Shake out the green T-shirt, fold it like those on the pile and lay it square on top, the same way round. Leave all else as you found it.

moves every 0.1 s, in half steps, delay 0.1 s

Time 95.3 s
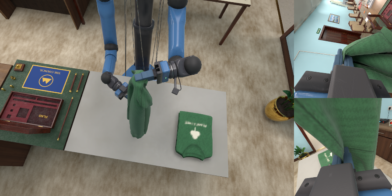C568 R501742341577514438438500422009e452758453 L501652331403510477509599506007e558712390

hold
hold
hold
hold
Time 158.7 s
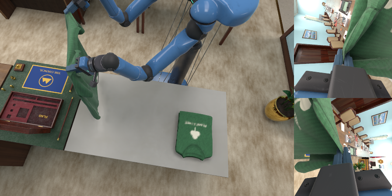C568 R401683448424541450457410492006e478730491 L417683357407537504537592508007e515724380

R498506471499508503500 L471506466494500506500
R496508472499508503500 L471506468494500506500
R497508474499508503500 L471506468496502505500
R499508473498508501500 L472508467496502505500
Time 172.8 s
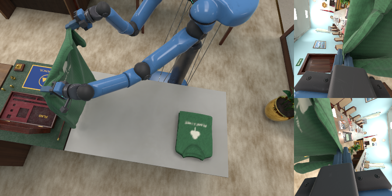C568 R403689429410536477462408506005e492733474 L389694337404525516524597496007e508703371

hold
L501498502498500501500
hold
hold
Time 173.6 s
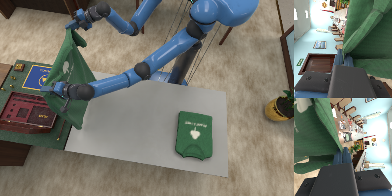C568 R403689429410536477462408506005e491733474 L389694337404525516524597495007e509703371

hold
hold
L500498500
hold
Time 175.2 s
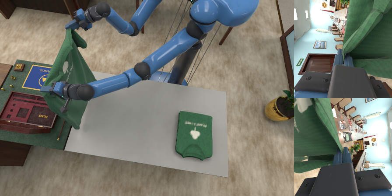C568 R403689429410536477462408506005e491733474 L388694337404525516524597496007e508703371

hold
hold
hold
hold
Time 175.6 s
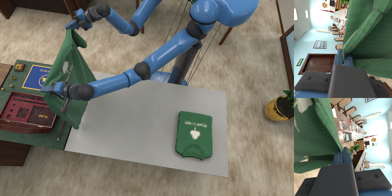C568 R403689429410536477462408506005e491733474 L388694337404525516524597496007e508703371

hold
hold
hold
hold
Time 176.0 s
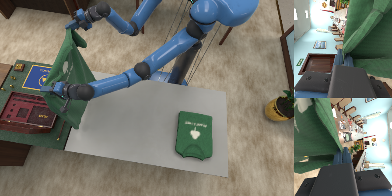C568 R403689429410536477462408506005e491733474 L388694337404525516524597496007e508703371

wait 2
R507506501 L507506501
R516512500 L513512499
R524520498499498498500 L521522497502502499500
R530528497498498497500 L529528495502504499500
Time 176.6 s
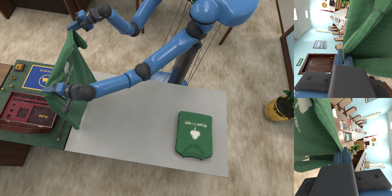C568 R406692429410536476461408506005e494735475 L391697337405525516525597496007e510706371

R536534495497498495500 L535534494502504499500
R541536495497498495500 L538536494501504497500
R543536494500498496500 L539534496501502497500
R543536494500500496500 L541534495500502496500
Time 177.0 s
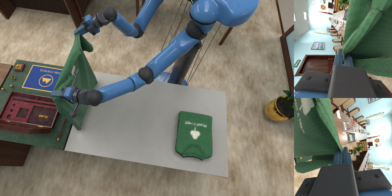C568 R413699428411539474459409507005e498740476 L398704336405526519526596496007e514713370

R543536494497500495500 L541536495500502496500
R541536495497498495500 L540534493500502496500
R543536494499498494500 L541534495500502496500
R542536492499498494500 L541534495500502496500
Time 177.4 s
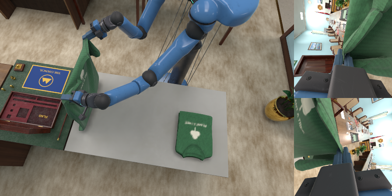C568 R423707426413542473455411507005e506745479 L407712335407530520529595496007e520721370

R542536492499498494500 L540536493500502496500
R541536495498500492500 L540536493499502494500
R543536494497498490500 L541536495499500494500
R543538494497498490500 L541536495500500496500
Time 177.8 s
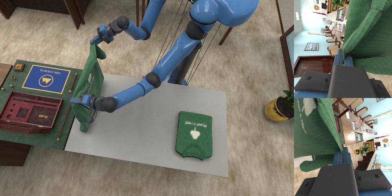C568 R433717425417547471449414508005e514751482 L417722333408534520534594495007e527730371

R541538495498498492500 L538536494500502496500
R541538495498498492500 L538536494500502496500
R542538492498498492500 L540536493499500494500
R542538492498500492500 L541538495499500494500
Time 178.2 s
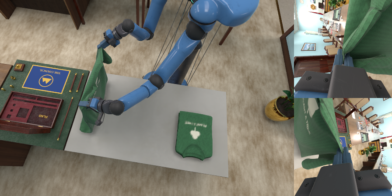C568 R442726423420551469444418509005e520755486 L426730332410538521538592495007e532735372

R543536494497500490500 L540536493500502496500
R543536494499498489500 L540536493500502496500
R541538495499498489500 L538536494500500496500
R540538493496498489500 L538536494499500494500
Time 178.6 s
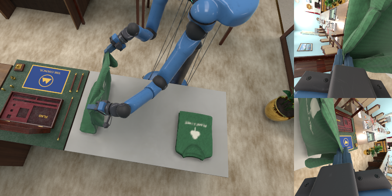C568 R451734422424557467438422510005e525757489 L435738330411541521541591494007e538740373

R542538492496498489500 L539536496
R543538494498500488500 L541536495500502496500
R543538494498500488500 L540536493499502494500
R543538494496498489500 L540536493
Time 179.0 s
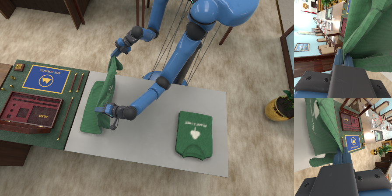C568 R461743420430562465431429511005e529760493 L444747329413545522545589493007e543744375

R543538494496498489500 L540536493500500496500
R543538494499498489500 L538536494499500494500
R538534494499498489500 L536532495499500494500
R534530495497498490500 L532530496
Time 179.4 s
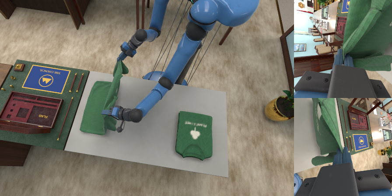C568 R470751419436567463425435512005e533761498 L452755328415548521548587493007e548748377

R526524497498500492500 L523522496501502497500
R518516499499500494500 L517516497
R509508500 L509508500499500498500
L503502501
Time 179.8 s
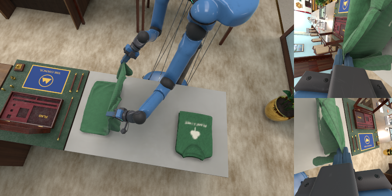C568 R474755418439569462422438513005e535762500 L456759327416549522549587493007e551749377

R500498500
hold
hold
hold
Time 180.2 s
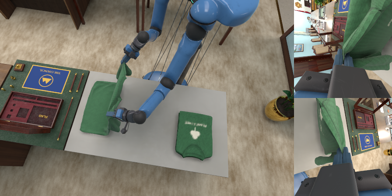C568 R474755418439569462422438512005e535762500 L456759327416550522549587492007e551749377

hold
hold
hold
hold
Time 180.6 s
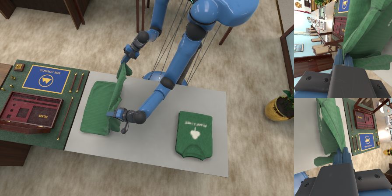C568 R474755418439569462422438512005e535762500 L456759327416550522549587492007e551749377

hold
hold
hold
hold
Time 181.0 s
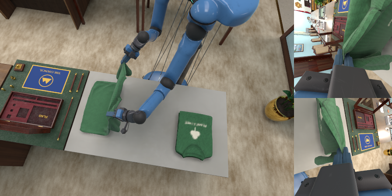C568 R474755418439569462422438512005e535762500 L456759327416550522549587492007e551749377

hold
hold
hold
hold
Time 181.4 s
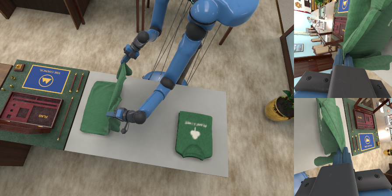C568 R474755418439569462422438512005e535762500 L456759327416550522549587492007e551749377

hold
hold
hold
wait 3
R501504502 L502504499502502499500
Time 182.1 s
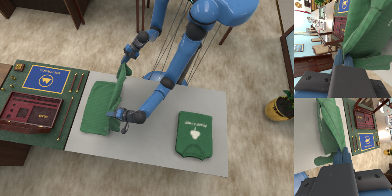C568 R474755418439569462422438512005e535762500 L456759327416550522549587492007e551749377

R502512499 L502512499503506498500
R502520499499498498500 L502520499505508497500
R503528498 L502526499507510496500
R502534499497500499500 L502530499506514494500
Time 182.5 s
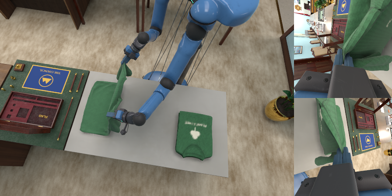C568 R474759418439570461422439512005e536763502 L456762327418550528550586493007e549747374

R502534499496500498500 L503534501506514494500
R503534498 L503536498508514493500
R503536498499498498500 L503536498508514493500
R503534498499498498500 L503532498509514495500
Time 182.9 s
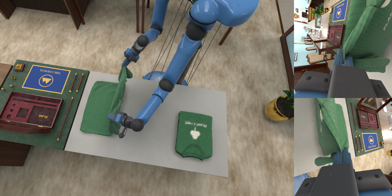C568 R475766417440570460421440513005e537763505 L457769327423552538553584492007e547743370

R503530498497498499500 L502528499506512494500
R502522499497498499500 L502520499504508495500
R500514500 L503514501502506496500
hold
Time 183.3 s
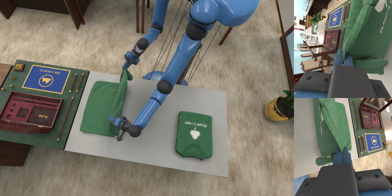C568 R475772417441570458421441513005e538764508 L457775326429552548555583492007e543737364

L500500500
L500500500500500500500
hold
R502500499
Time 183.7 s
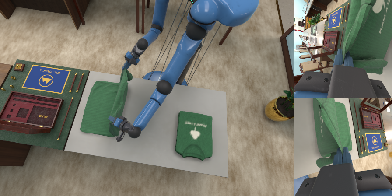C568 R475773417442570458420441513005e538764509 L457776326430552549555583491007e543735363

hold
hold
hold
B496502500
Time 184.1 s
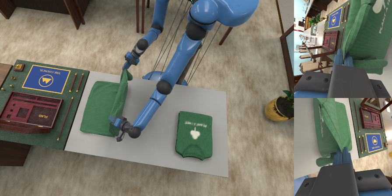C568 R475773417442570458420441513005e538764509 L457776326430552549556583491007e543735363

B488507500
B478513500
R509494500500500500500 B470518500
R513494499 B464521500
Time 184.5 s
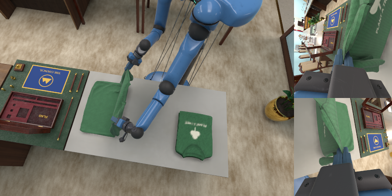C568 R484774415442570458420442513005e548764507 L466777325430552549556582491007e553735362

B462522501
R504498500 B463522501
B467519500
B474515500
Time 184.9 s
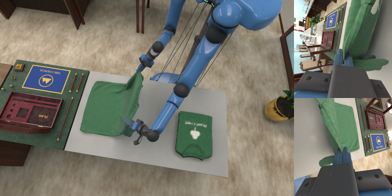C568 R503773411442570458420441512005e563764504 L485776321430552549555583492007e568735359

B484510500
B493505500
hold
hold
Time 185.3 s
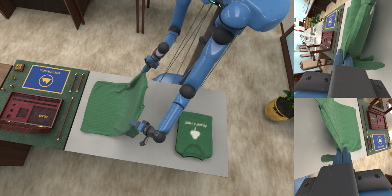C568 R510773410442570458420441512005e572764502 L492776320430552549555583492007e577735357

hold
hold
hold
hold
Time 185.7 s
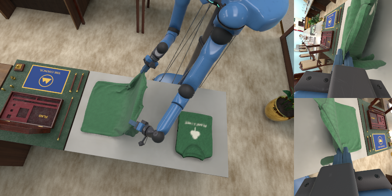C568 R509773410442570458420441512005e572764502 L491776320430552549556583492007e576735357

hold
hold
hold
hold
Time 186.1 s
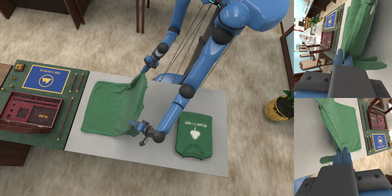C568 R509773410442570458420441512005e572764502 L491776320430552549556583492007e577735357

hold
hold
hold
hold
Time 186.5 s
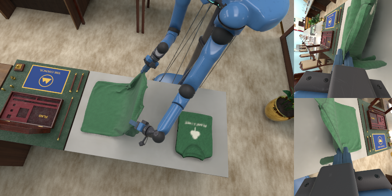C568 R509773410442570458420441512005e572764502 L491776320430552549555583492007e577735357

hold
hold
hold
hold
hold
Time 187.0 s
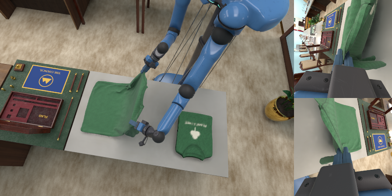C568 R509773410442570458420441512005e572764502 L491776320430552549556583492007e577735357

hold
hold
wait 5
R500502500 L500502500
R500512500e500512500 L500512500e500512500
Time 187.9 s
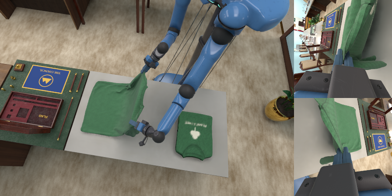C568 R509774410442570458420441512005e572764502 L491777320430552549556583492007e577735357

R501526502e500528500 L500524500e500530500
R501538502e501540502 L500538500e500540500
R500548500e502542503 L500548500e499540498
R500552500e502542503 L500550500e499538498
